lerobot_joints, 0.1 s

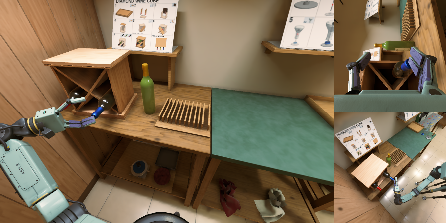R joints -68 53 21 78 -120 -102 -39, 686 271 185, 45 -90 -1, -2 0 -100, 95. Torso joints 617. Base. Camera 241 -10 509, 78 -9 -63, -11 -99 0
{"j1.pos": -67.6, "j2.pos": 52.9, "j3.pos": 21.2, "j4.pos": 78.4, "j5.pos": -119.9, "j6.pos": -101.9, "j7.pos": -39.0, "grip.pos": 79, "t1.pos": 617.3, "forward.pos": 0.0, "left.pos": 0.0, "turn_left.pos": 0.0}

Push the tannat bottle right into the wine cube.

{"j1.pos": -64.4, "j2.pos": 54.5, "j3.pos": 21.4, "j4.pos": 75.0, "j5.pos": -118.5, "j6.pos": -99.8, "j7.pos": -36.7, "grip.pos": 78, "t1.pos": 617.5, "forward.pos": 0.1, "left.pos": 0.0, "turn_left.pos": 0.0}
